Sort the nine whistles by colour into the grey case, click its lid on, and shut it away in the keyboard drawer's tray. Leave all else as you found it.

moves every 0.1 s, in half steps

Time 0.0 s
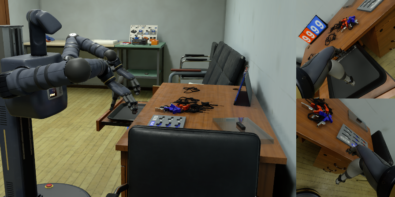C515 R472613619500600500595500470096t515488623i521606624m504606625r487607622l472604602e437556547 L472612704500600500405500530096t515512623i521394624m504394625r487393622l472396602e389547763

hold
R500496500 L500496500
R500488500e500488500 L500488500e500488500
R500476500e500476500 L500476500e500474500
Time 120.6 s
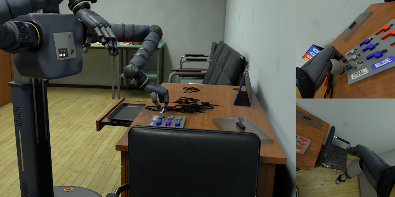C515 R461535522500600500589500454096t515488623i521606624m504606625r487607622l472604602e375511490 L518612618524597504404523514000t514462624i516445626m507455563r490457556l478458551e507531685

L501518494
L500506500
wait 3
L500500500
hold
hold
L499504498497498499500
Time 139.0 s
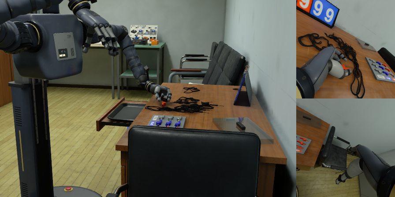C515 R461535522500600500589500454096t515488623i521606624m504606625r487607622l472604602e374511490 L522615678506539408400500494019t515477625i515430626m507456566r490459559l478460553e460533746

Lm499500506r500500504l500501504
Lm499500506r500500502l500500502
Lm500501503r500500502l500500502
L500498500503500501500m500500502l501501503
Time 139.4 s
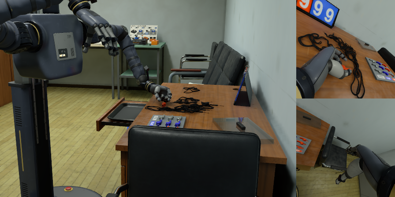C515 R461535522500600500589500454096t515488623i521606624m504606625r487607622l472604602e374511490 L522615678506539408400500494019t515477624i515429626m506457573r490459563l478461558e460533746

L499490498513500501500m500500502r500500502
L500478496524502501500r500500502
L500462496543502501500
L499454498558502502500r500501501
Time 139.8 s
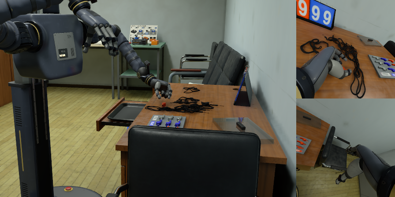C515 R461535522500600500589500454096t515488623i521606624m504606625r487607622l472604602e374511490 L522610677505560420400500494019t515477624i515429626m506457574r490459566l479461560e449532750

L498460497567504498500
L499474494572510498500
L502484492574512498500
L503490493576516497500
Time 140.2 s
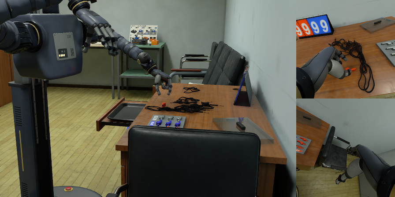C515 R461535522500600500589500454096t515488623i521606624m504606625r487607622l472604602e374511490 L522606678502592461400503503019t515477624i515429626m506457574r490460566l479461560e441536751

L504490495570526494500
L501494494561540495500
L500498496543556497500
L498502497523568500500
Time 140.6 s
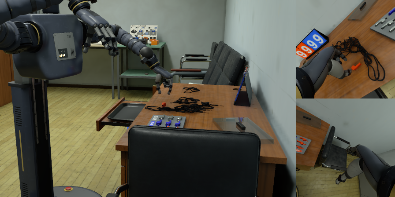C515 R461535522500600500589500454096t515488623i521606624m504606625r487607622l472604602e374511490 L522605678500600496405501531019t515477624i515429626m506457574r490460566l479461560e452533749

L500502500509568499500
L501500502502564499500
Re500500500 L501500502500562500500e510484496
L500500500500562500500
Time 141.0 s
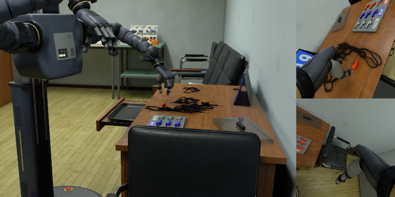C515 R461535522500600500589500454096t515488623i521606624m504606625r487607622l472604602e374511490 L522605678500600500434499575019t515477624i515429626m506457574r490460566l479461560e453530749

L500500500500562500500
L502498499500566500500
L501498497498574501500
L499500498498578501500
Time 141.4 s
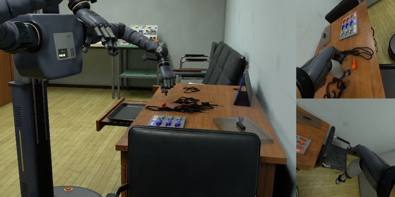C515 R461535522500600500589500454096t515488623i521606624m504606625r487607622l472604602e374511490 L522605678499600500479500598019t515477624i515429626m506457574r490460566l479461560e459530746

L500500500500580500500
L502500499499580498500
L502498499500580500500
L500500500500578500500
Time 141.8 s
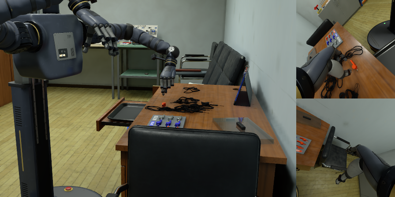C515 R461535522500600500589500454096t515488623i521606624m504606625r487607622l472604602e374511490 L523604678500600500537500593019t515477624i515429626m506457574r490460566l479461560e471531740

L499500498500578500500
L499500498501580502500e559496456
L500500500503580501500
L503500501502576499500
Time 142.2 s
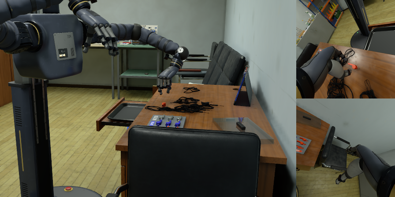C515 R461535522500600500589500454096t515488623i521606624m504606625r487607622l472604602e374511490 L522604678500600500582500557019t515477624i515429626m506457574r490460566l479461560e483531730

L498502501500570500500
L500500500501556502500
L500500500503542501500
L500502500502524499500
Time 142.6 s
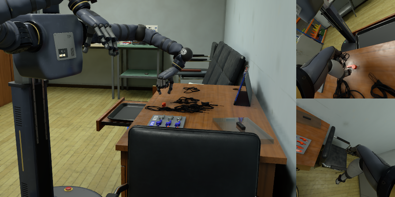C515 R461535522500600500589500454096t515488623i521606624m504606625r487607622l472604602e374511490 L522605678500600500598500522019t515477624i515429626m506457574r490460566l479461560e489532724

L498502501500510500500
L500500500
hold
hold
L500504500500512500500
